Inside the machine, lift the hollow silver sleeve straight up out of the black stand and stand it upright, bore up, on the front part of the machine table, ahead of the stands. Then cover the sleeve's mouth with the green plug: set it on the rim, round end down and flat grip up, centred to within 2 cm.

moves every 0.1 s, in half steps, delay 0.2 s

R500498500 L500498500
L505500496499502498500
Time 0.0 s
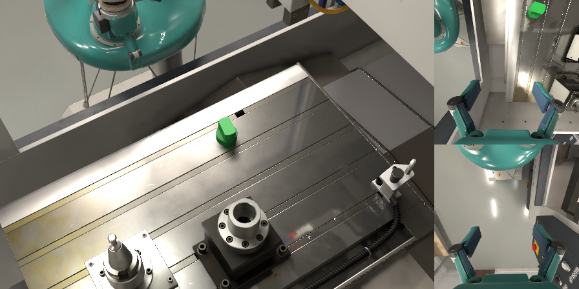C557 R342706545500600500552500415096e359683605 L453714455500600500552500415096e447681522

L510502488499506492500
L518506479499510485500
L525512470498514482500
L533516462497518475500
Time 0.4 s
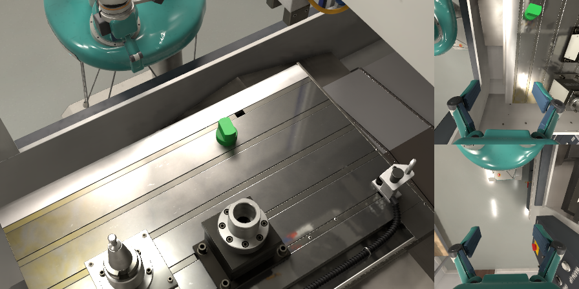C557 R342706545500600500552500415096e359683605 L455715453504600499550498413096e447681521

L539518456496520472500
L542520451495522470500
L541522449495522468500
L541520449495522468500
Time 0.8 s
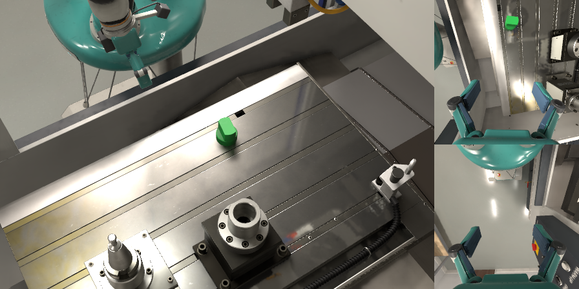C557 R342706545500600500552500415096e359683605 L462719444522598496536488408096e447683516

L542518451495522468500
L542520451495522468500
L542520451495522468500
L542520451495524468500
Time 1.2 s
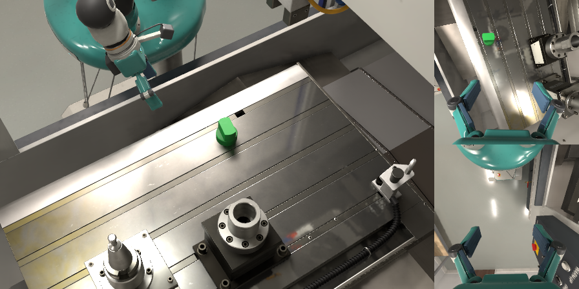C557 R342706545500600500552500415096e359683605 L471724433542590488517479404096e446685512

L542520451495524468500
L542518451495522468500
L539518450495522468500
L539520450495522468500
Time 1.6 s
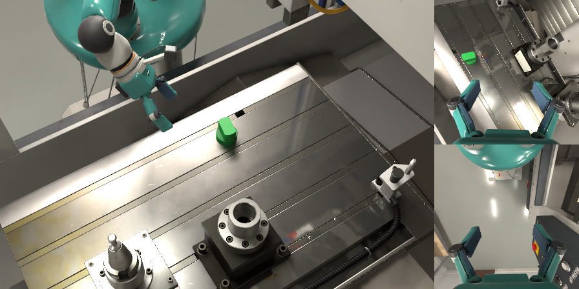C557 R342706545500600500552500415096e359683605 L480729422559577476494475403096e446686508

L542520451495522468500
L542518451495524468500
L542518451495524468500
L540520451495522470500
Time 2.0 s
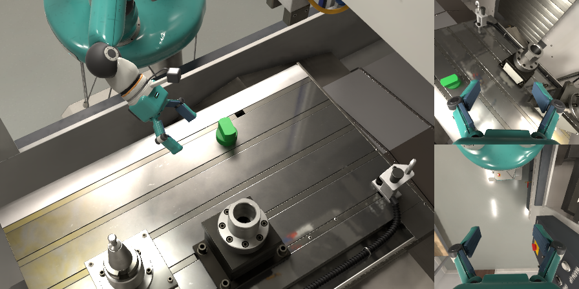C557 R342706544500600500552500415096e359683605 L489734411571561464473476407096e446688504

L539520450495522470500
L539518450495522468500
L540518451495522468500
L540520451495522468500
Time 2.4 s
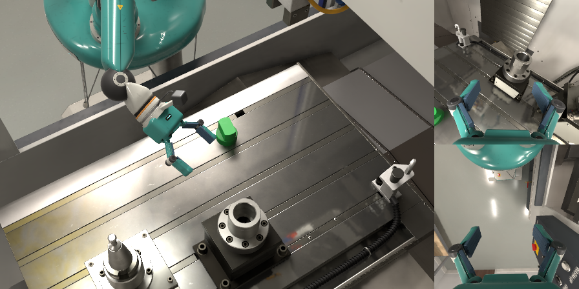C557 R342706544500600500552500415096e359683605 L497739400575543450453482414096e448692499

L538520452495524470500
L533516456497522474500
L528512464496516478500
L521508475496512482500
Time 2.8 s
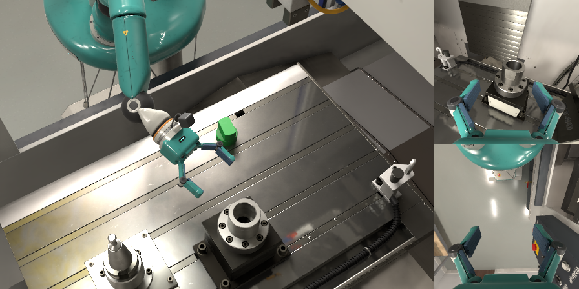C557 R342706544500600500552500415096e359683605 L505744390573524437436493423096e451699492

L517506481498510488500
L511500490499506492500
L505498496499502496500
hold
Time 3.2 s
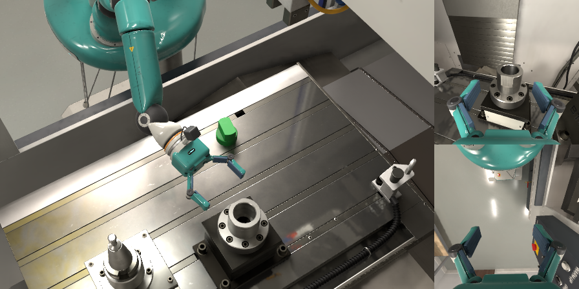C557 R342706544500600500552500415096e359683605 L509746384570515430430500429096e454704488

hold
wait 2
L501494502
hold
hold
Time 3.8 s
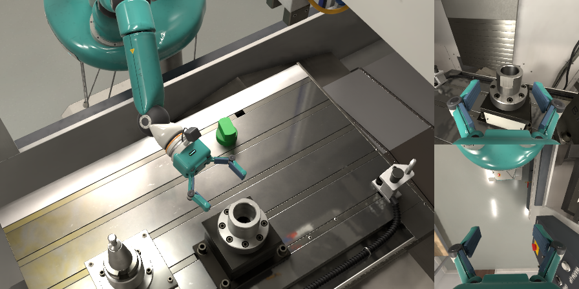C557 R342706544500600500552500415096e359683605 L509746384570514430429500429096e455705487

L502498499
L507500491
L516502479500500500495
L529508462
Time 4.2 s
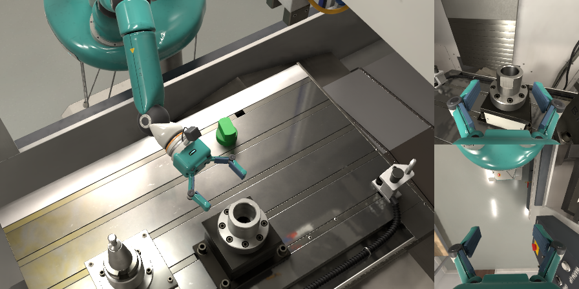C557 R342706545500600500552500415096e359683605 L510746384570514430429500429096e455705487

L538512448500500500490
L540510451
L535506462
L527500473
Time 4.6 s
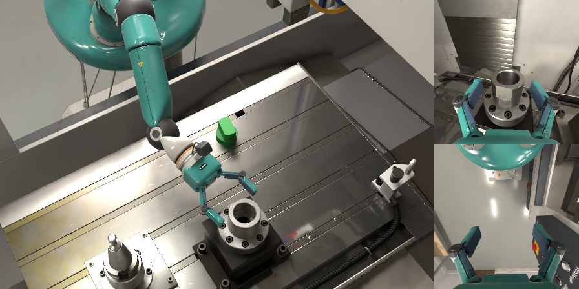C557 R342706544500600500552500415096e359683605 L516748375570514430430500429086e457713482

R501496502 L517498483
L508498493
hold
hold
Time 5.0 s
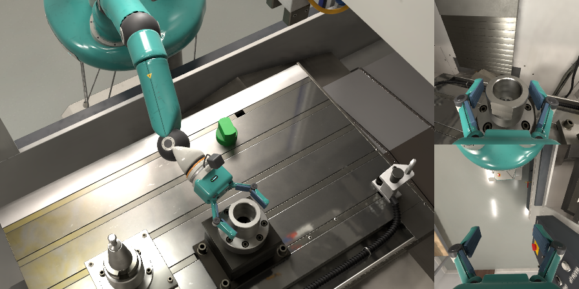C557 R342706544500600500552500415096e359683605 L521749370570514430430500429086e459722477

L500496500500500500460
L500496500500500500460
L500496500500500500460
L500496500500500500460
L500496500500500500460
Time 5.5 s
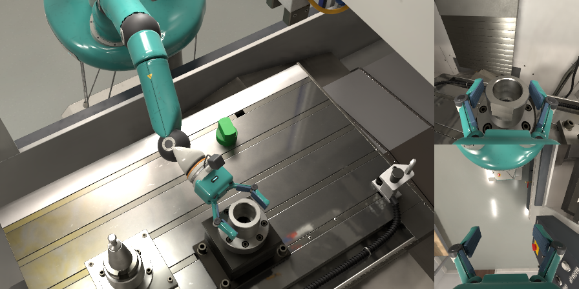C557 R342706545500600500552500415096e359683605 L521749370570514430429500429078e459722477

L503498501500500500490
L503498501500500500490
L503498501500500500490
hold
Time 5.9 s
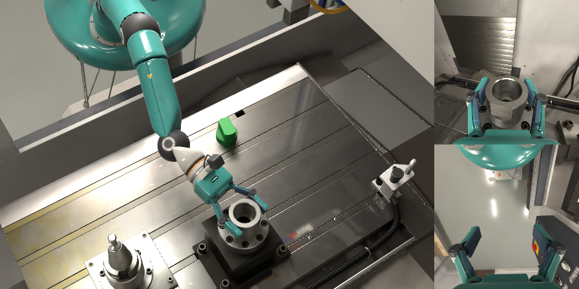C557 R342706545500600500552500415096e359683605 L521749370570514430429500429066e459722477

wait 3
L503492501
L503486501
L503474501
L503460501
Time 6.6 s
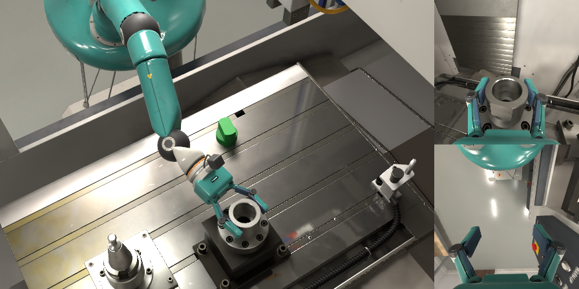C557 R342706544500600500552500415096e359683605 L521749370570514430429500429066e459722477

L501444502
L496436508
L490440520
L485446535
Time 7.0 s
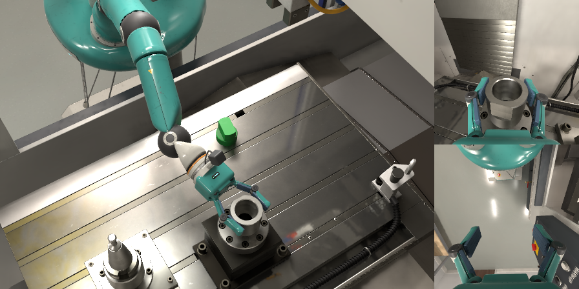C557 R343706544500600500552500415096e359683605 L522743370570514430429500429066e459721477

L473466565
L463482590
L458498602
L458510602
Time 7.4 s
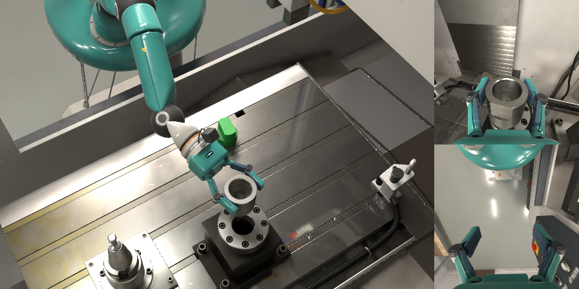C557 R343706544500600500552500415096e359683605 L517736379570514430429500429066e457709485

L461536593
L467558580
L474580565
L480590552
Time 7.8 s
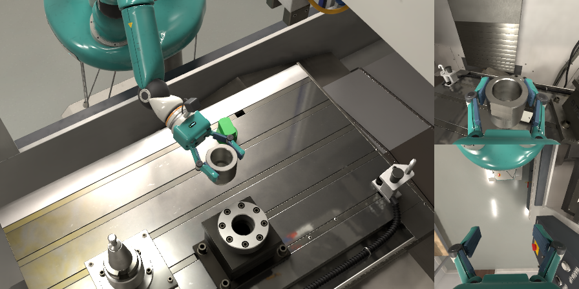C557 R342706544500600500552500415096e359683605 L508742400570514430429500430066e453694499

L484594544
L486588539
L489576529
L492558520
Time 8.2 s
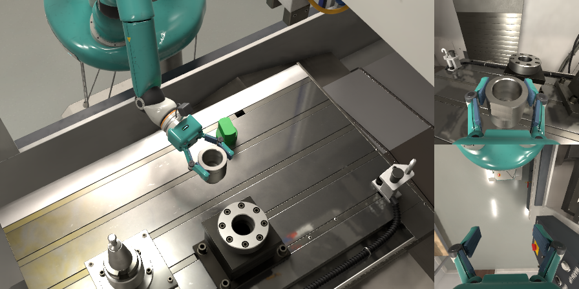C557 R343706544500600500552500415096e359683605 L504762411570514430429500429066e454696496

L495536510
L498520507
L499504504
hold
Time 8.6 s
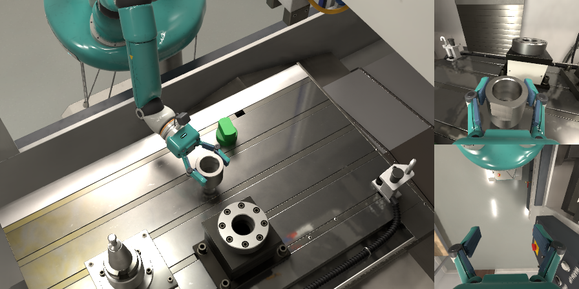C557 R342706544500600500552500415096e359683605 L503775414570514430429500429066e456704489

hold
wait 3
L499490503
hold
hold
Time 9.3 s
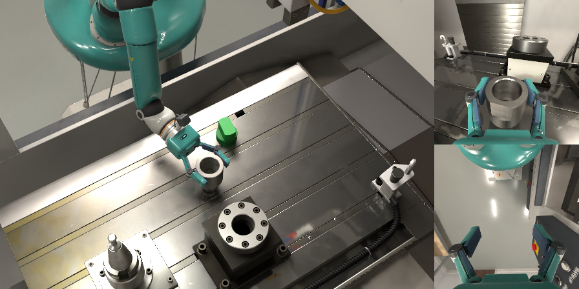C557 R343706544500600500552500415096e359683605 L503775414570514430429500429066e456704489

hold
L499498503
L499504503
L499506503
L501504502
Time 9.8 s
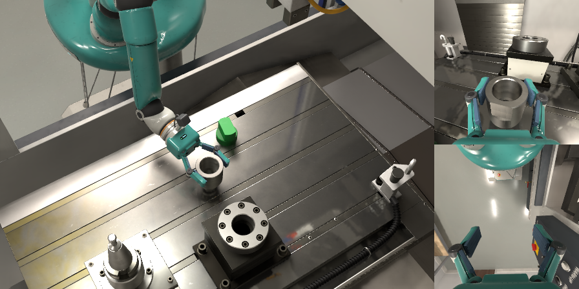C557 R342706544500600500552500415096e359683605 L502776414570514430429500429066e456704489

L501500502
L501498502
L501500502
hold
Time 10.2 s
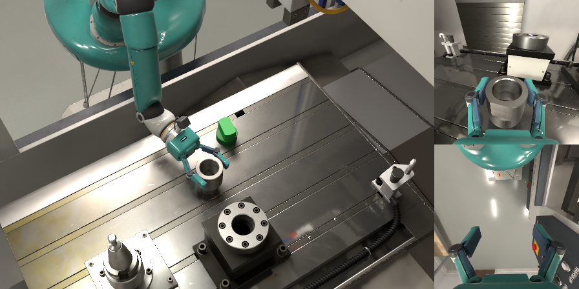C557 R342706544500600500552500415096e359683605 L502778414570514430429500429066e457706487

hold
L500494500500500500500
hold
hold
hold
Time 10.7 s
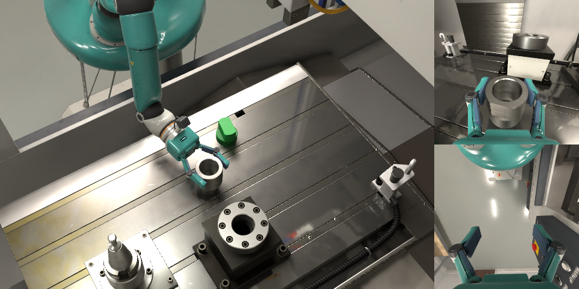C557 R342706544500600500552500415096e359683605 L502778414570513430429500429066e457706487

L502498499500500500522
hold
hold
L501498502
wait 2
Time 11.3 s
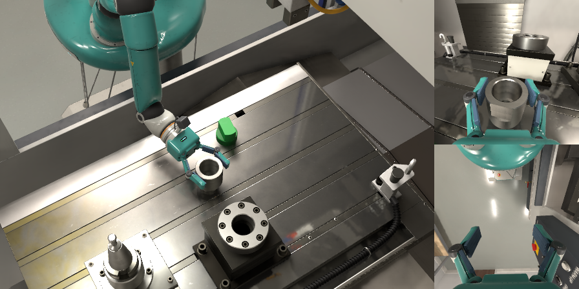C557 R342706545500600500552500415096e359683605 L503778414570513430429500429075e457706487

L498496501501498502500
L497494503501496504500
L493486509502490506500
L489474517502480510500
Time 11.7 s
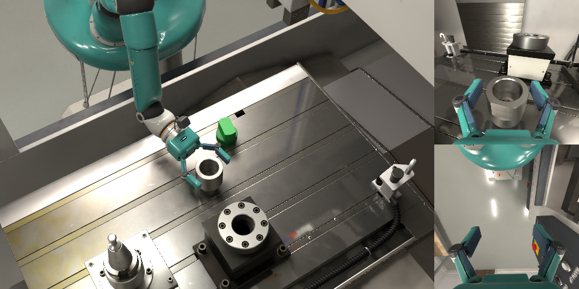C557 R342706545500600500552500415096e359683605 L502778414571514430430500429089e456706487

L485464523503474514500
L482460528504470516500
L485462535504466516500
L493472539504466518500
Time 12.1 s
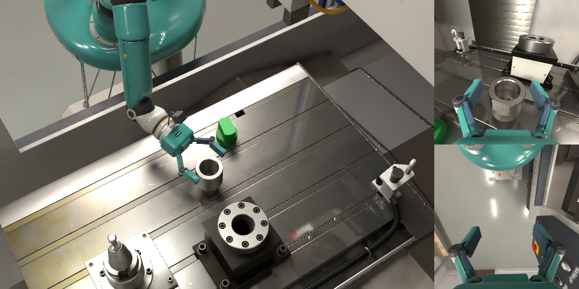C557 R342706545500600500552500415096e359683605 L500773418579521442442496419089e451699492

L499480543504466518500
L504488547504466518500
L508494552504466518500
L512496555504466518500
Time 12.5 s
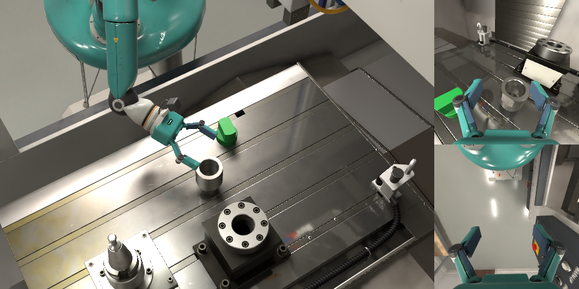C557 R342706545500600500552500415096e359683605 L498768426587532461461492408089e449695496

L512498557504466518500
L513498553504464518500
L511500547504464518500
L510502539504466516500
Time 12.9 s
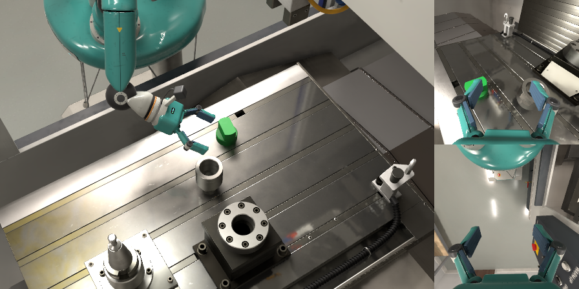C557 R342706545500600500552500415096e359683605 L500768437588544484486492401089e449692499

L512508538504466516500
L515518541504466518500
L516524539504468516500
L517526528503474514500
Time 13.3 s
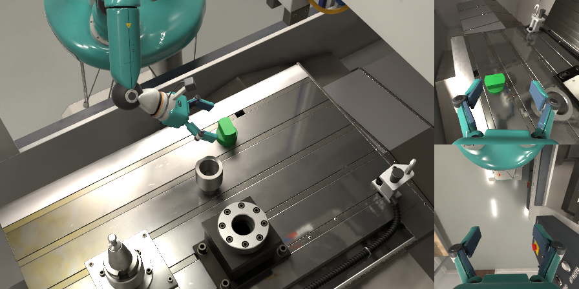C557 R342706545500600500552500415096e359683605 L502769448582556511516495402089e450693498

L513524519502480512500
L508518510503486508500
L506508504501492504500
hold
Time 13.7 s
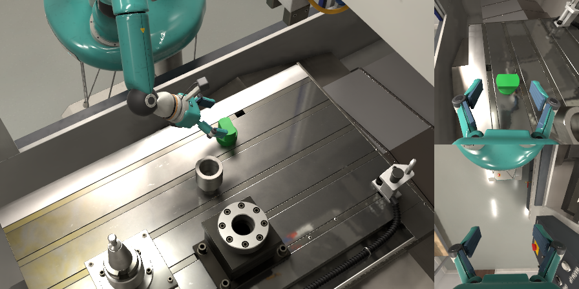C557 R342706545500600500552500415096e359683605 L505775453573563525533499406089e452696496

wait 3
L500498500
L502498499
hold
L500498500
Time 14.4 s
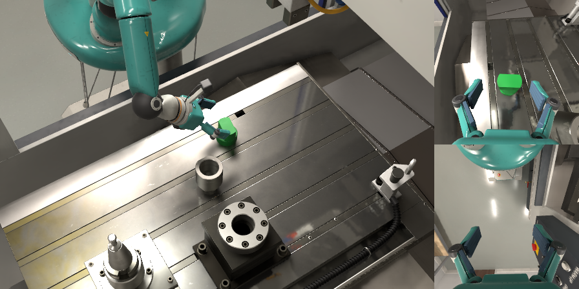C557 R342706545500600500552500415096e359683605 L506776453571564528536500407089e453697495

L500498500
hold
L502500499
L508510497500498500500
L513520495
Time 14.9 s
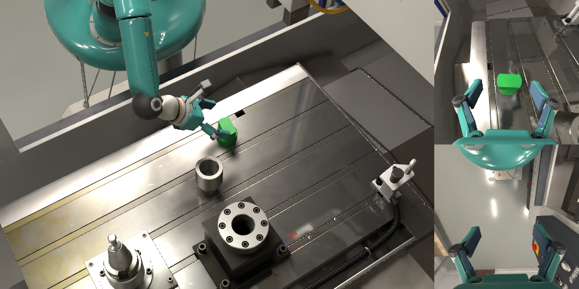C557 R342706545500600500552500415096e359683605 L506777453571564528536500407089e453697495

L519530500
L520530503500500500488
L517522505
L510510503
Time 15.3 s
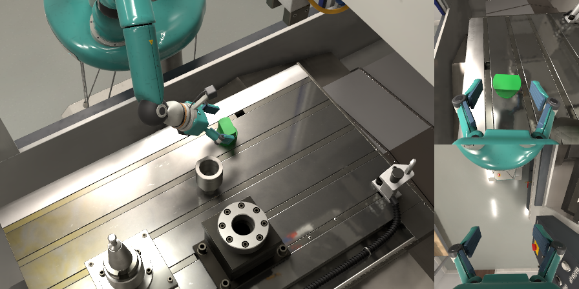C557 R342706544500600500552500415096e359683605 L509782453571564529537500407089e454700492

hold
L500500500
L500498500500500500460
L500498500500500500460
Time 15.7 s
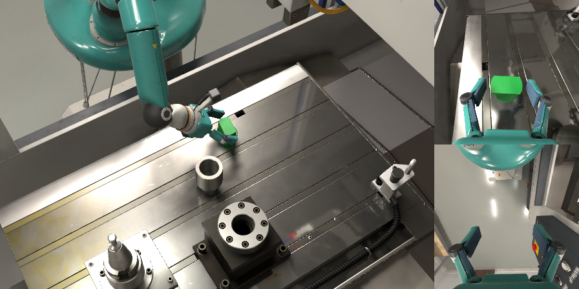C557 R342706545500600500552500415096e359683605 L511785453571564528537500407077e456702491

L500496500500500500460
L500496500500502500460
L500496500500500500490
L501496502500500500490
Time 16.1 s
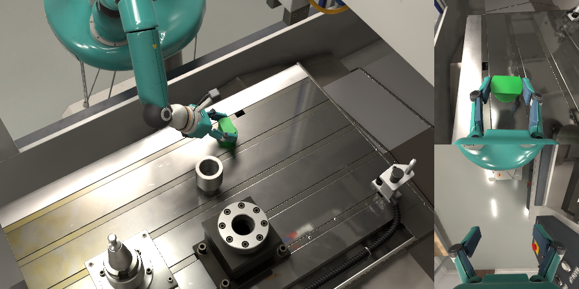C557 R342706545500600500552500415096e359683605 L511785453571564528537500407057e456702491

L501496502500500500490
hold
hold
hold
hold
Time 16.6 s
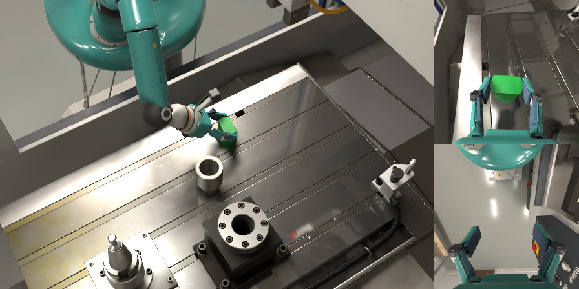C557 R342706545500600500552500415096e359683605 L511785453571564528537500407057e456702491

L499484496500502500500
L497468492500504500500
L493442488500506500500
L491418480500510500500
L484406468500512500500
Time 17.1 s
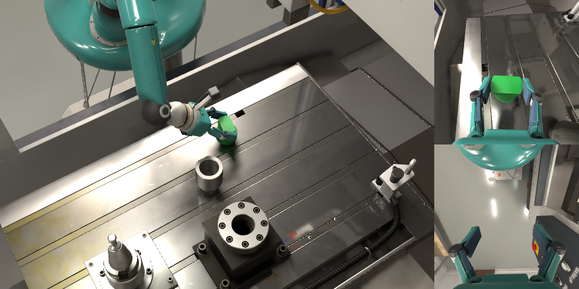C557 R342706544500600500552500415096e359683605 L510781452572564527535500406057e455700492

L475408454500512500500
L465428434500514500500
L457450418499516498500
L452474409499516498500
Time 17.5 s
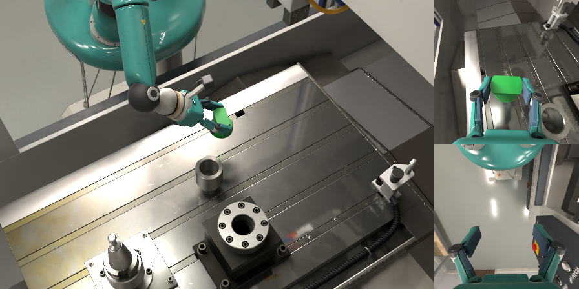C557 R342706545500600500552500415096e359683605 L506762444574565520526500404057e452695497

L451492407500514500500
L457500418500512500500
L465500434499510498500
L477498455
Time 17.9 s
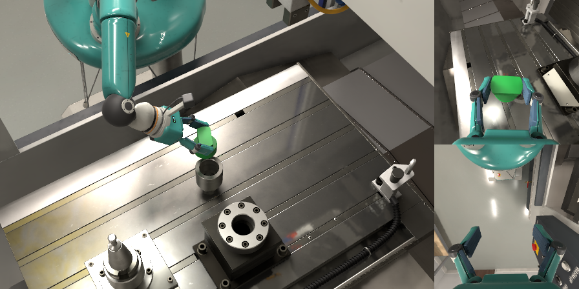C557 R342706545500600500552500415096e359683605 L495758424575565512516500401057e448701488

L486498473500504500500
L493498488
hold
hold
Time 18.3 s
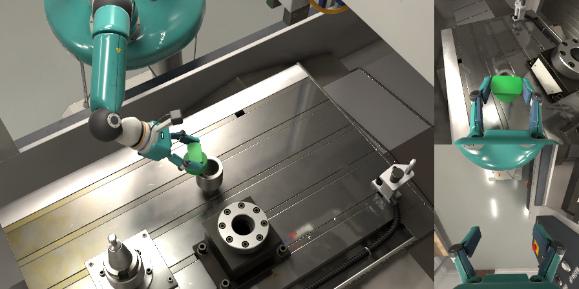C557 R342706544500600500552500415096e359683605 L491758415576564509512501401057e445709481

hold
hold
L511496502
L523496504
L536500506
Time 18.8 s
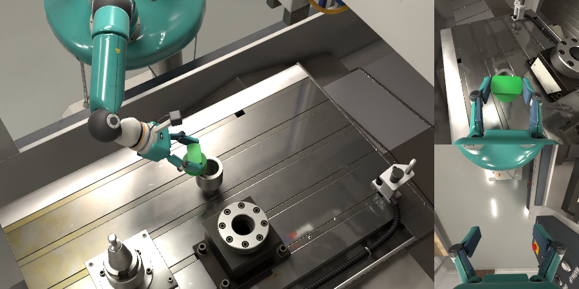C557 R342706544500600500552500415096e359683605 L491758415576564509512500401057e445709481

L543504508
L532512505
L518516502
L507514502
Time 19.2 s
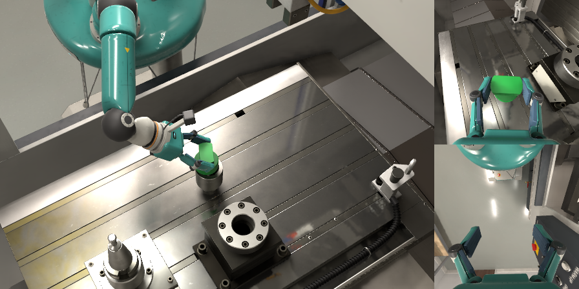C557 R342706544500600500552500415096e359683605 L499760417576564509512500401057e447709482

L503508501
hold
hold
L500496500
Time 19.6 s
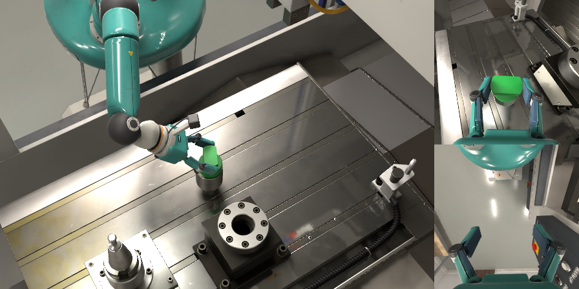C557 R342706544500600500552500415096e359683605 L500763417576564509512500401057e448710481

hold
L500498500500500500521
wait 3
L501496502
hold
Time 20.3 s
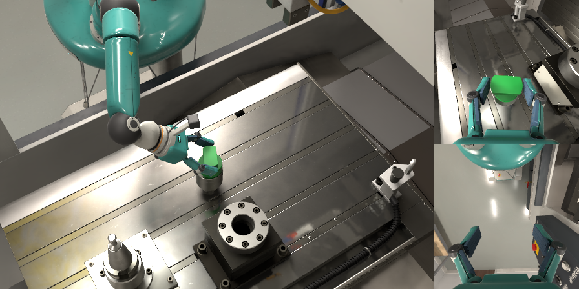C557 R342706545500600500552500415096e359683605 L500763417576564509512500401069e448710481

L500494500498500501518
L494488500
L487478500
L474458499
